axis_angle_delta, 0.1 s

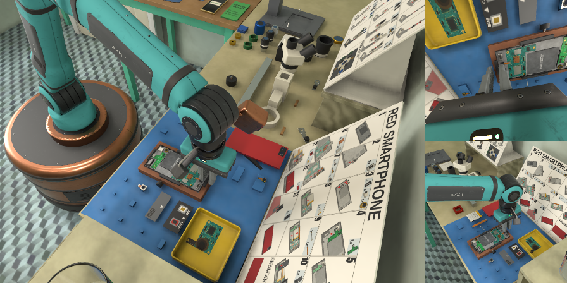R 827 -131 44, 0 0 -100, -100 -7 0, 13. Camera 1005 -427 639, -30 53 -80, 86 52 2

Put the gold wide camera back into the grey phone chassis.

position: 3.0 2.2 0.7; rotation: -0.51 -0.86 0.02 0.4; gripper: 1.9
